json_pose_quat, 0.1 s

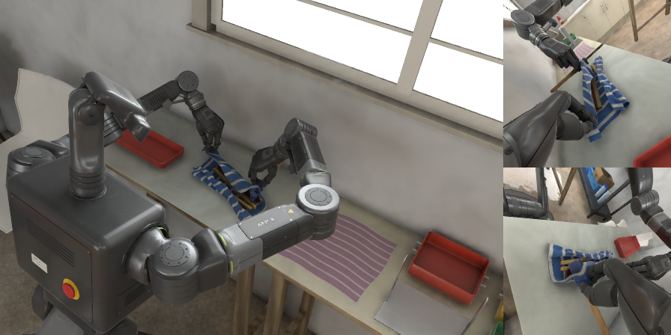R 582 -99 845, 24 -1 -97, -53 84 -14, 2, tips 25 55 119, 24 76 128, 7 67 128, -10 42 56, -22 42 51. L 612 150 837, 0 -6 -100, 9 99 -6, 0, tips 13 -45 124, 25 -51 126, 7 -54 127, -10 -43 56, -22 -42 51. Base. Camera -319 -608 1757, 65 41 -64, 58 -81 7
{"right": {"position": [0.582, -0.099, 0.845], "rotation": [0.115, -0.281, 0.952, -0.041], "gripper": 0.002, "thumb": [0.025, 0.055, 0.119], "index": [0.024, 0.076, 0.128], "middle": [0.007, 0.067, 0.128], "ring": [-0.010, 0.042, 0.056], "little": [-0.022, 0.042, 0.051]}, "left": {"position": [0.612, 0.150, 0.837], "rotation": [0.001, 0.046, 0.998, -0.032], "gripper": 0.000, "thumb": [0.013, -0.045, 0.124], "index": [0.025, -0.051, 0.126], "middle": [0.007, -0.054, 0.127], "ring": [-0.010, -0.043, 0.056], "little": [-0.022, -0.042, 0.051]}, "base": [0.000, 0.000, 0.000]}

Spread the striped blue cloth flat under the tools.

{"right": {"position": [0.582, -0.100, 0.845], "rotation": [0.115, -0.282, 0.951, -0.041], "gripper": 0.000, "thumb": [0.022, 0.076, 0.105], "index": [0.023, 0.057, 0.125], "middle": [0.009, 0.076, 0.127], "ring": [-0.010, 0.043, 0.056], "little": [-0.021, 0.041, 0.051]}, "left": {"thumb": [0.020, -0.083, 0.101], "index": [0.017, -0.028, 0.114], "middle": [0.004, -0.030, 0.112], "ring": [-0.010, -0.042, 0.056]}}
